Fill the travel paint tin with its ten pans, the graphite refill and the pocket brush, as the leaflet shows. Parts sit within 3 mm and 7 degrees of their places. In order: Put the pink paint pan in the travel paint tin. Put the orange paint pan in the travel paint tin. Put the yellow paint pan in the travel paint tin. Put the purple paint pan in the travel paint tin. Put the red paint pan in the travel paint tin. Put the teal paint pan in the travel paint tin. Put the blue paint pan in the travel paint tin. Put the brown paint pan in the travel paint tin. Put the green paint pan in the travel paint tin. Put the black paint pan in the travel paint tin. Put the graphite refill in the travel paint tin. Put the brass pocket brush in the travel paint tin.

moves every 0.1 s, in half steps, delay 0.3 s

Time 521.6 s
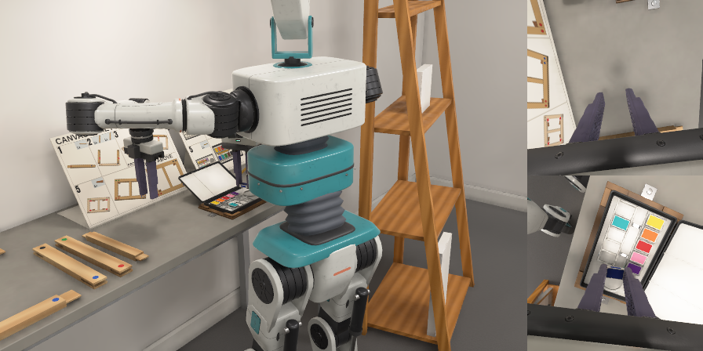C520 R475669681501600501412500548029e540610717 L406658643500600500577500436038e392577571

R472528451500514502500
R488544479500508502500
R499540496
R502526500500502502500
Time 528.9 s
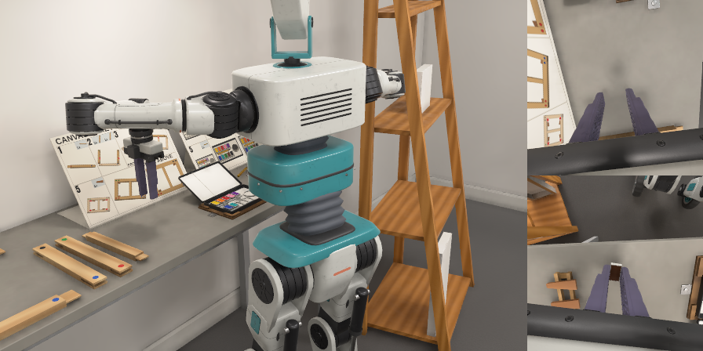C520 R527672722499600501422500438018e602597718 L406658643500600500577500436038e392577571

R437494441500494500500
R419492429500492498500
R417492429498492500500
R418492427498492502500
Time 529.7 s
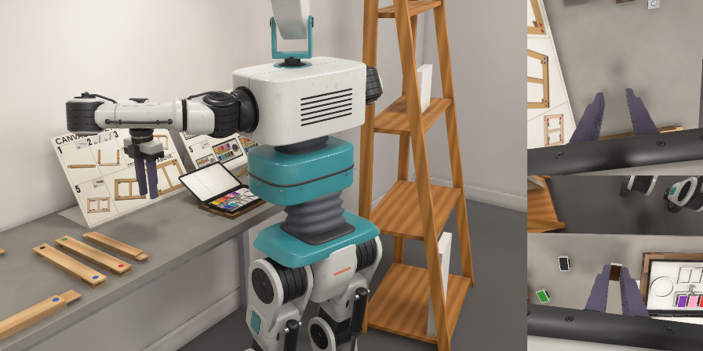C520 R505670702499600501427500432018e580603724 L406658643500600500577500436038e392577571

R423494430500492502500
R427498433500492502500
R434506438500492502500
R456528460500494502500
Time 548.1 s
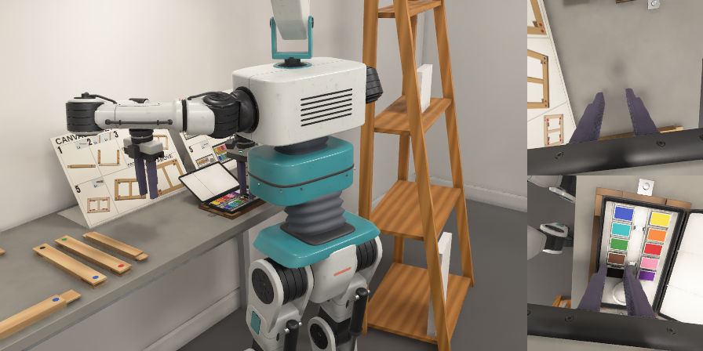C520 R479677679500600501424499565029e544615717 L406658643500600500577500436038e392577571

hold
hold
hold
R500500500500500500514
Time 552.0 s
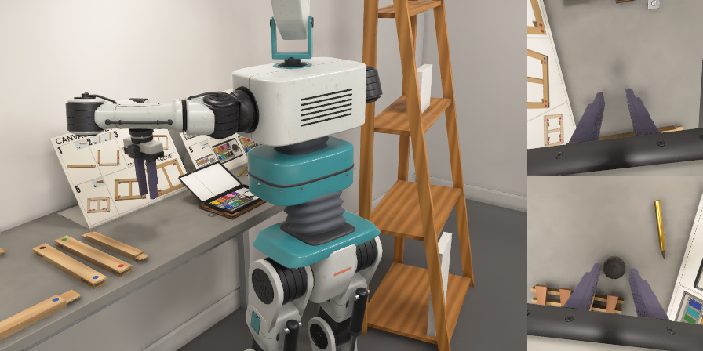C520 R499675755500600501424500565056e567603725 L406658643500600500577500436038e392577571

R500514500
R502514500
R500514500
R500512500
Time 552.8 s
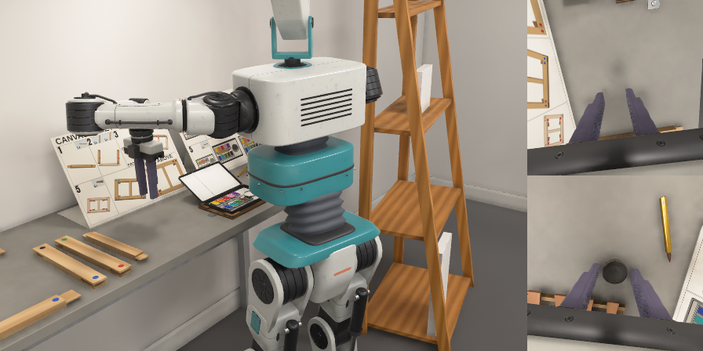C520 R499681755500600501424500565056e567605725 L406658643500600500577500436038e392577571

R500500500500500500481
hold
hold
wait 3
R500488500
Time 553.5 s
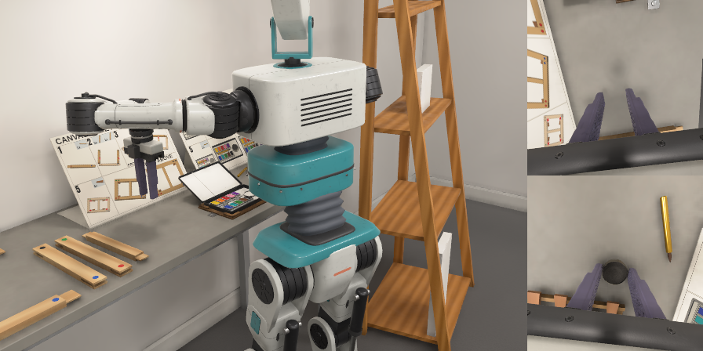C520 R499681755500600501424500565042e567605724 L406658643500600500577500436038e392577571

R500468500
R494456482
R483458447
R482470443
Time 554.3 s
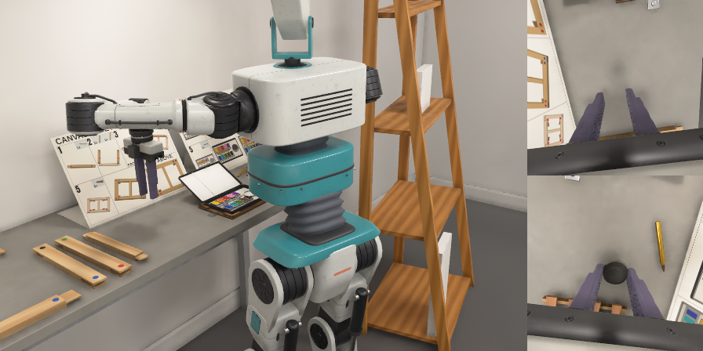C520 R496671746500600502424499565042e568602725 L406658643500600500577500436038e392577571

R489496459
R477492419
R472492402
R471492399
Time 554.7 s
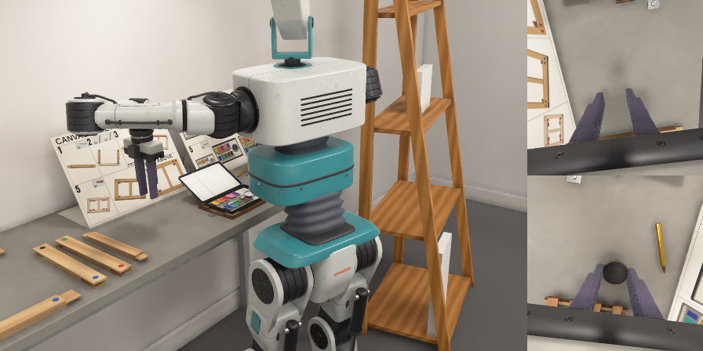C520 R496671745500600501424500565042e568602725 L406658643500600500577500436038e392577571

R471492397
R469492397
R471492399
R472494404
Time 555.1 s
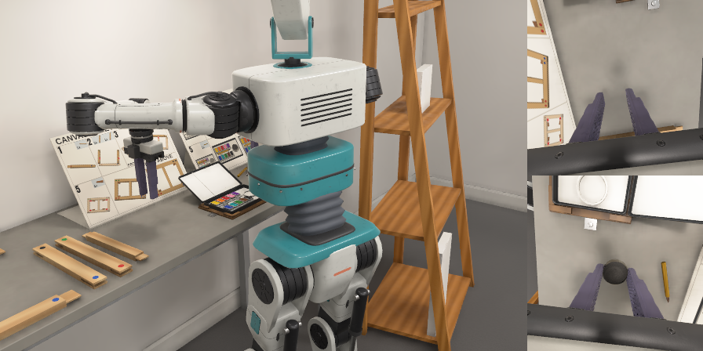C520 R490669724500600502424499565042e566604725 L406658643500600500577500436038e392577571

R474500406
R476508415
R485526448
R494542480
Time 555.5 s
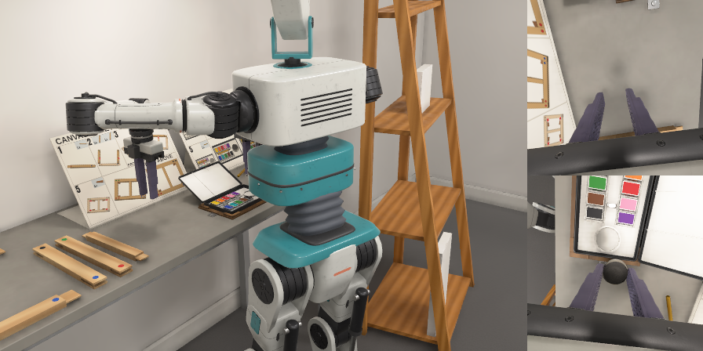C520 R484668702500600502424499565042e557606723 L406658643500600500577500436038e392577571

R499538496
R500524500
R498512500
hold
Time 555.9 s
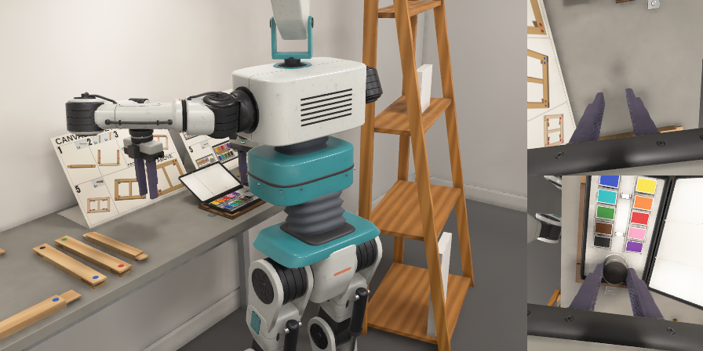C520 R481674692501600501424500565042e550610721 L406658643500600500577500436038e392577571

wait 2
R500500500
R500504500
R502508500
R500510498
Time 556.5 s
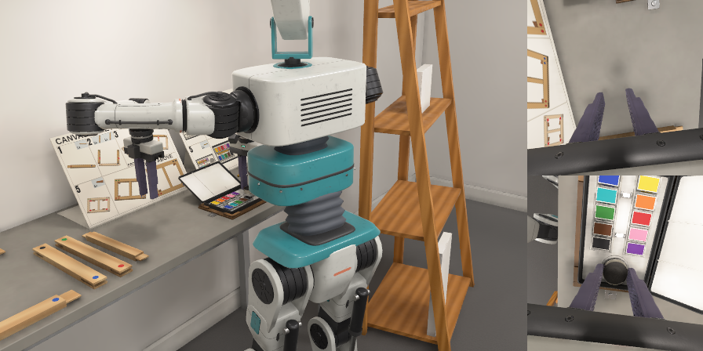C520 R481677692500600501424500565042e551612720 L406658643500600500577500436038e392577571

R500508500
hold
hold
R500500500500500500514
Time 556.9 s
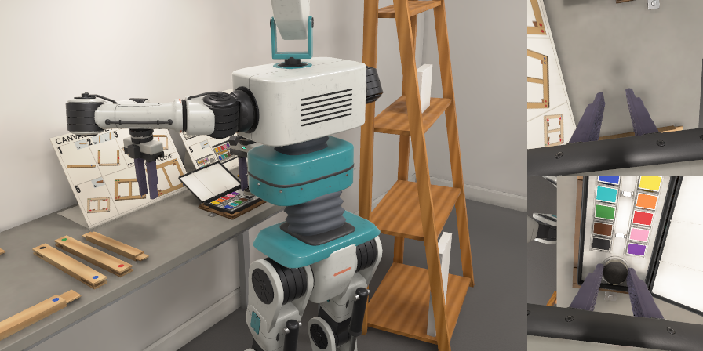C520 R481678692500600501424500565042e551613720 L406658643500600500577500436038e392577571

R500500500500500500510
hold
hold
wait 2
R500488500
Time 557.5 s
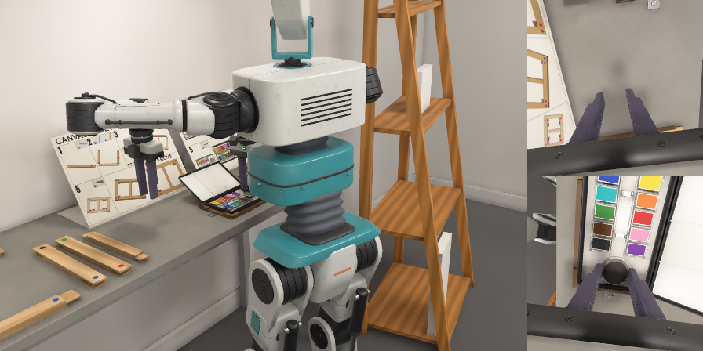C520 R481678692500600501424500565052e551613720 L406658643500600500577500436038e392577571

R500468500e498494502
R507448514500496500500
R519434535500490500500
R523436562500486500500
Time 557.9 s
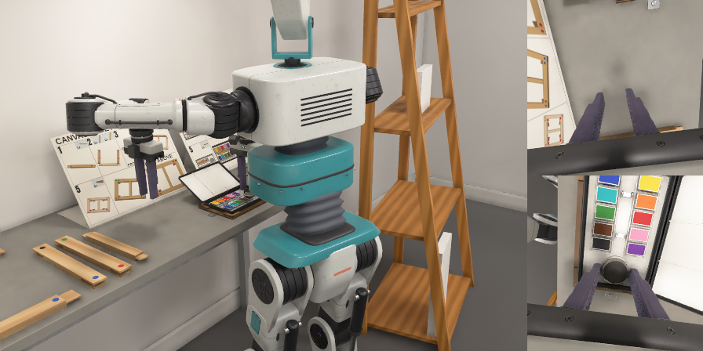C520 R481676692500600501424500565052e551612720 L406658643500600500577500436038e392577571

R516450585500484500500
R502470595500484498500
R486488591500484498500
R474502591500484500500
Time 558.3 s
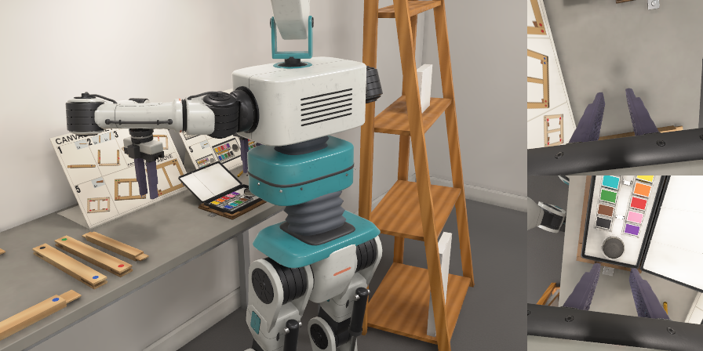C520 R484663702500600501419499558052e555606723 L406658643500600500577500436038e392577571

R469512596500484500500
R466514599502484500500
R464514599502484500500
R464516597502486500500
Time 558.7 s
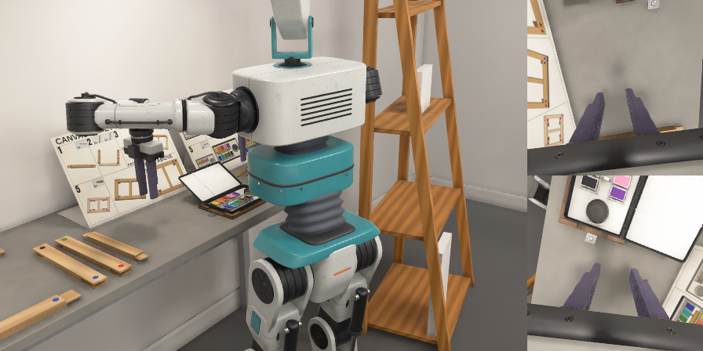C520 R481661722500600500412500548052e556601725 L406658643500600500577500436038e392577571

R463522592504486501500
R472534570504486501500
R486546538504490501500
R495546513
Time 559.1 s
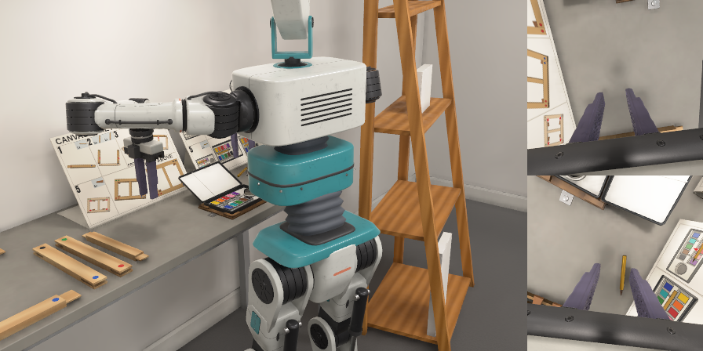C520 R473665744501600500407501538052e546598723 L406658643500600500577500436038e392577571

R497536503502498502500
R498520500
hold
hold
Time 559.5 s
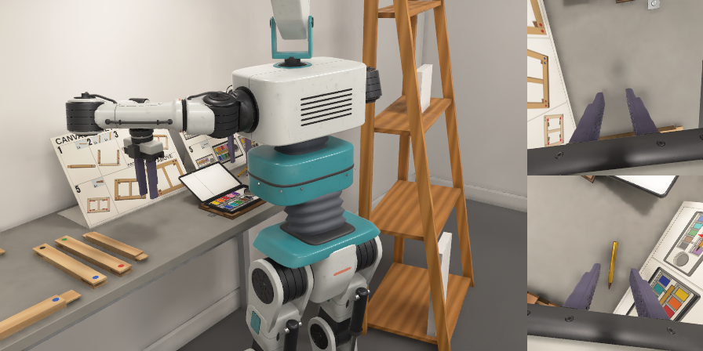C520 R471673751500600501405500532052e538600720 L406658643500600500577500436038e392577571

hold
R502510498500500500472
R507518497
R509524498
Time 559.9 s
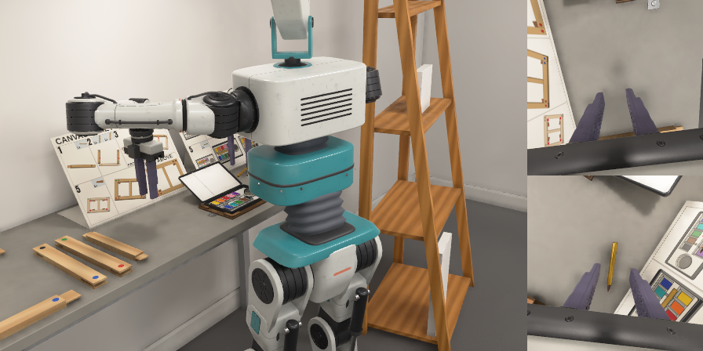C520 R470675751500600501405499532052e538601720 L406658643500600500577500436038e392577571

R507526497
R502522498
R500516500
hold
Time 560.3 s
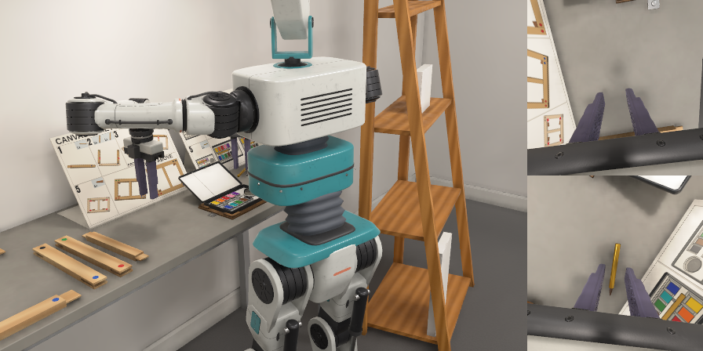C520 R472679750500600501405499532025e540603720 L406658643500600500577500436038e392577571

R500504498
hold
hold
R500500500500502500484
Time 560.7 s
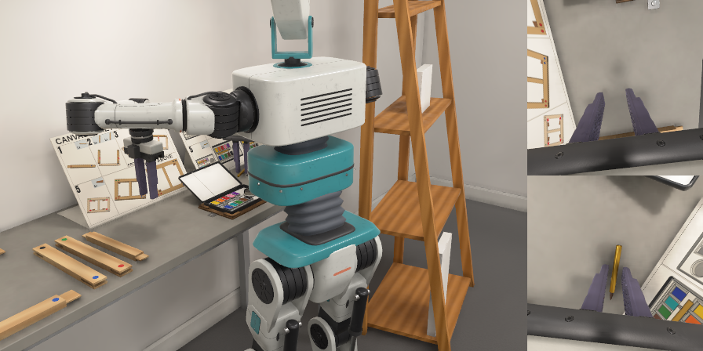C520 R472682750500600501405499532024e539604719 L406658643500600500577500436038e392577571

hold
hold
hold
hold
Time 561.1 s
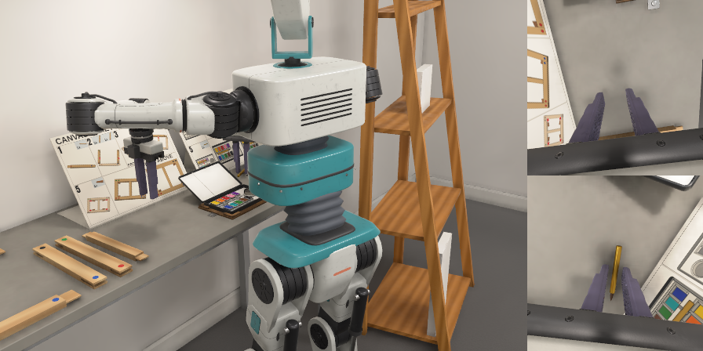C520 R472682750500600501405499532024e540604719 L406658643500600500577500436038e392577571

hold
R500496500500500498497
R500474500
R498446500
R497422493500504502500
R499416487500508502500
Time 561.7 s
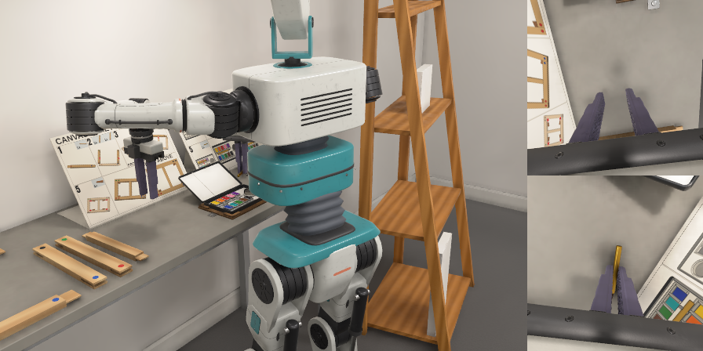C520 R472682750500600501405500532009e539604719 L406658643500600500577500436038e392577571

R500444490500508500500
hold
hold
hold
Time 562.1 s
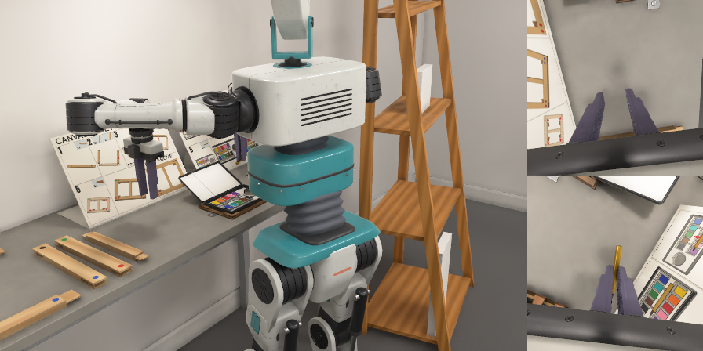C520 R472667749499600501406499535009e542598722 L406658643500600500577500436038e392577571

R500500500
hold
R498488483500502500500
R494470452500506500500
R494460425500510500500
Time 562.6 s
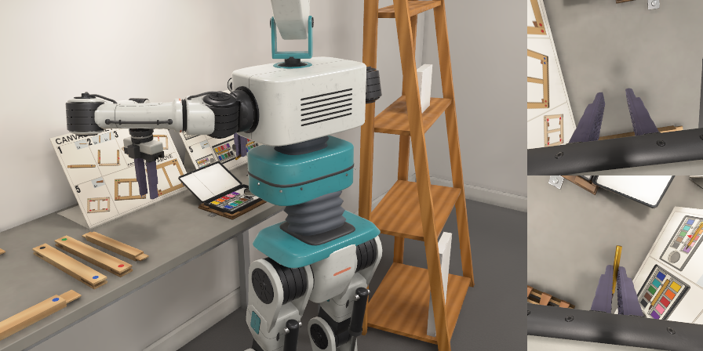C520 R472665748500600501407499537009e542597722 L406658643500600500577500436038e392577571

R494464408500512500500
R493472402500512500500e500506500
R490478397498512500500e491508496
R491486394498512500500e483512492
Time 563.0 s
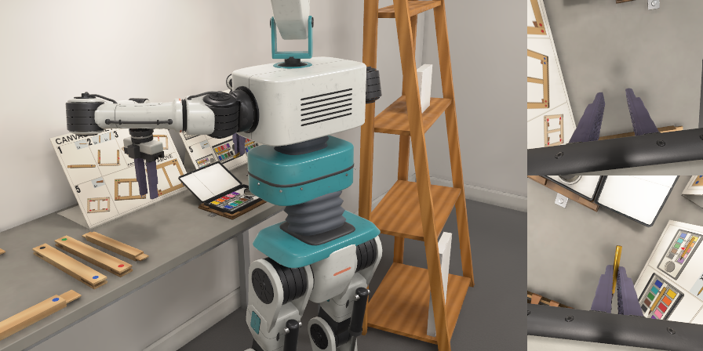C520 R471659739500600502409499541009e544596723 L406658643500600500577500436038e392577571

R491496394498512498500
R492510396498512498500
R490520395498512500500
R492530398498512500500
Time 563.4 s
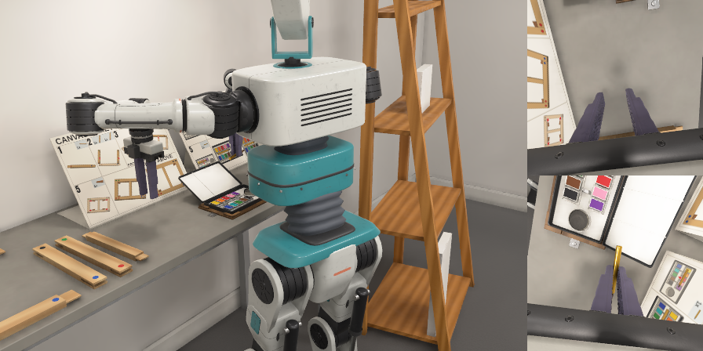C520 R469654717500600502413499549009e544597723 L406658643500600500577500436038e392577571

R491534400498512500500
R490538404498512500500
R492542408500512500500
R493548429500510502500
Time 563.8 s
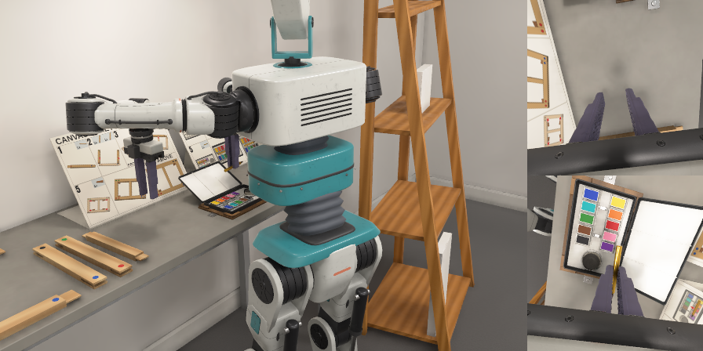C520 R467658694500600502418499557009e537602719 L406658643500600500577500436038e392577571

R496556462
R499550487498502500500
R501536496
R498518500
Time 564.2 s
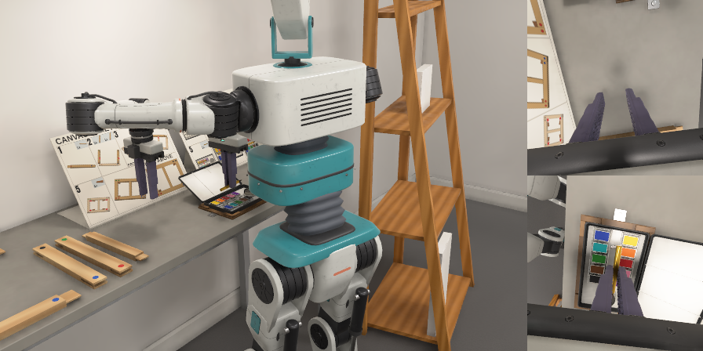C520 R465668675500600502423499564009e530609713 L406658643500600500577500436038e392577571

R500506500
hold
hold
hold
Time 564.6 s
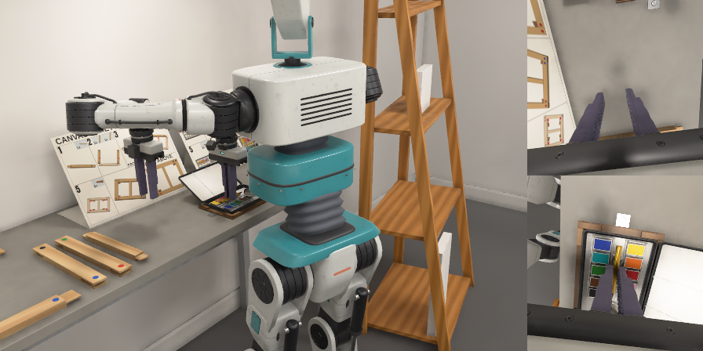C520 R465676673501600501424500564009e530613711 L406658643500600500577500436038e392577571

R500504502
R500508502500502500500
R500510500
R500510500
hold
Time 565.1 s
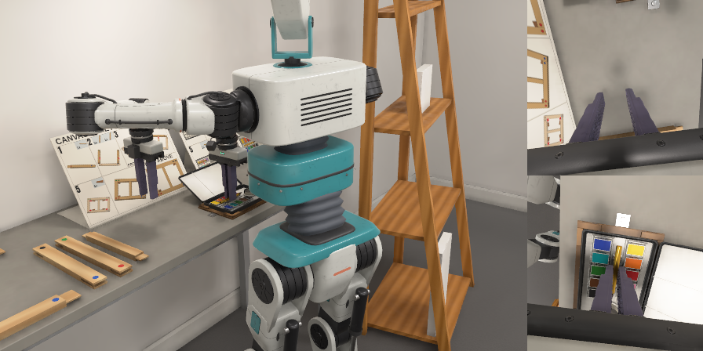C520 R465676673501600501423500564009e530613711 L406658643500600500577500436038e392577571

R500504500
hold
hold
R500504500500500500505
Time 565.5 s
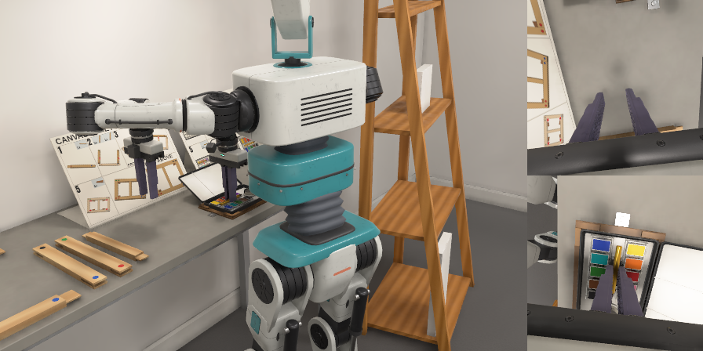C520 R465677673500600501424500565009e530613711 L406658643500600500577500436038e392577571

hold
hold
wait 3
R500500500
R500494500
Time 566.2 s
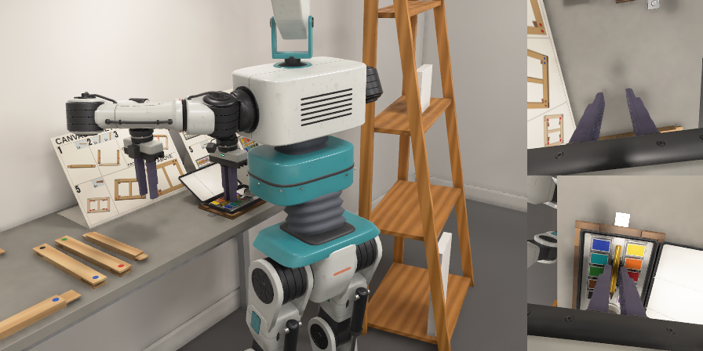C520 R465677673500600501424500565014e531613711 L406658643500600500577500436038e392577571

R500488500
R500482500
R500486500
R500494500
hold
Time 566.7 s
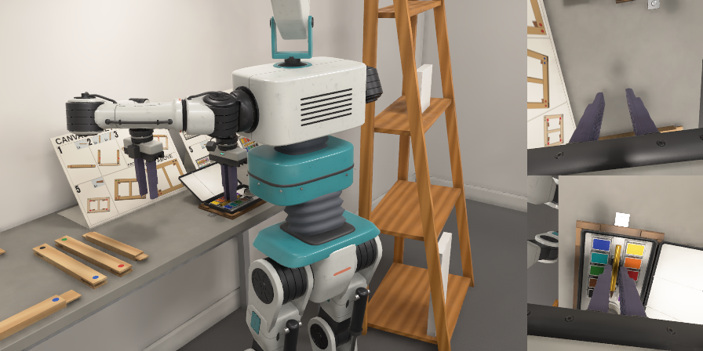C520 R465676673500600501424500565014e530613711 L406658643500600500577500436038e392577571

hold
R503474505500500500540
R508444510500500500540e502482511
R510424512500500500540e502458519
R511418515500500500540e501436525
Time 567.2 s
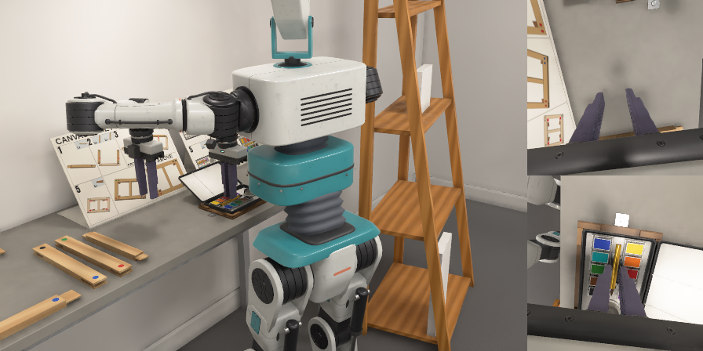C520 R465674673500600501424500565014e530612711 L406658643500600500577500436038e392577571

R511426515500500500540e501430523
R510442510500500498540e502442517
R505468505500500498540e500464508
R502490500500500500530
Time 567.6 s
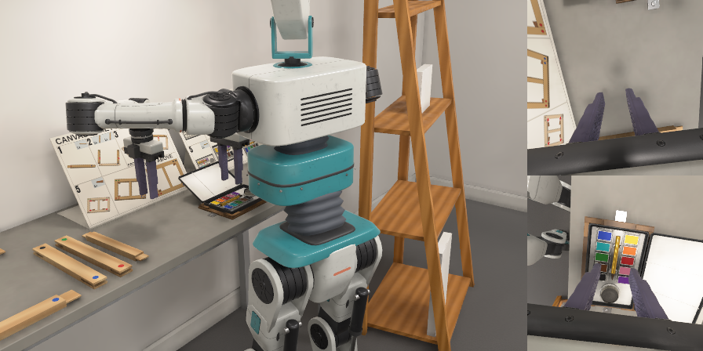C520 R467659676500600501424499565057e531603715 L406658643500600500577500436038e392577571

hold
hold
hold
hold
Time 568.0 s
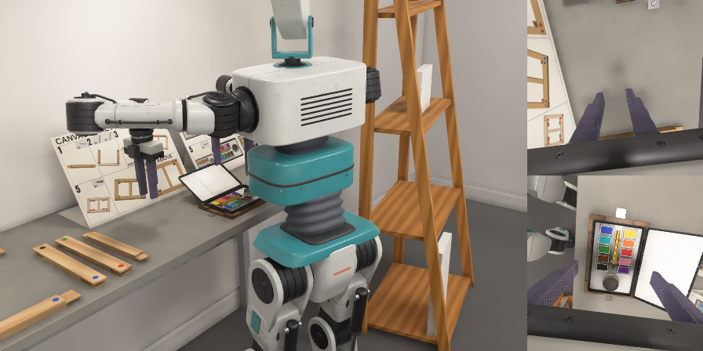C520 R468651677500600502424499565128e531595718 L406658643500600500577500436038e392577571

hold
hold
hold
hold
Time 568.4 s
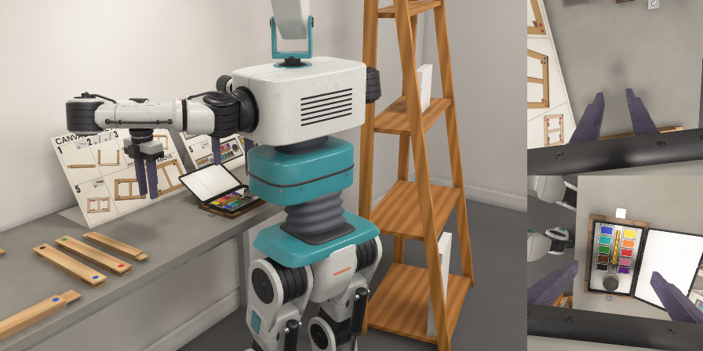C520 R468651677500600502424499565128e531595718 L406658643500600500577500436038e392577571

hold
hold
hold
hold
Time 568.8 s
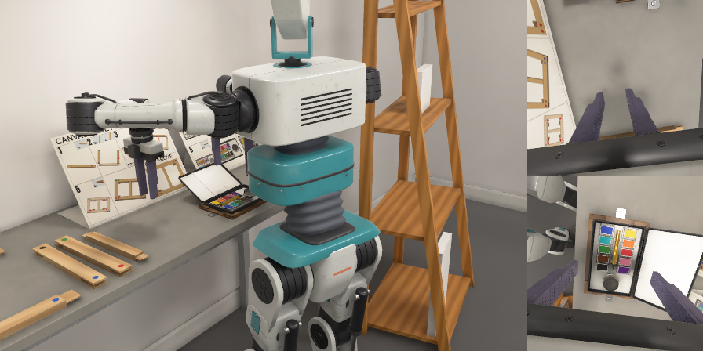C520 R468651677500600502424499565128e531595718 L406658643500600500577500436038e392577571

done
